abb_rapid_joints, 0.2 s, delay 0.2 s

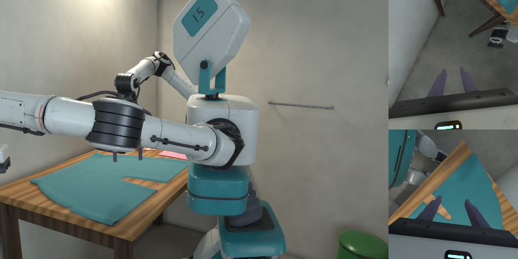R joints 129 18 -107 109 -55 77 -28, 352 -34 952, 0 -1 -100, 95 31 0, 75. L joints 118 49 -117 64 -72 94 -57, 543 421 948, 0 0 -100, -93 -36 0, 42. Torso joints 261. Base. Camera 107 937 1290, 2 -97 -23, -100 -3 4
T_ROB_R: MoveAbsJ [129.0,18.2,-107.4,108.6,-55.2,76.9,-28.0], vmax, fine, tool0;
T_ROB_R: g_MoveTo 75.0;
T_ROB_L: MoveAbsJ [118.2,48.7,-116.7,64.1,-71.7,93.8,-57.0], vmax, fine, tool0;
T_ROB_L: g_MoveTo 42.1;
Set_torso [260.8];
Set_base [0.0,0.0,0.0];

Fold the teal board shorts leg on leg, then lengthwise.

T_ROB_R: MoveAbsJ [126.4,5.5,-110.8,100.4,-55.0,70.2,-11.3], vmax, fine, tool0;
T_ROB_R: g_MoveTo 61.0;
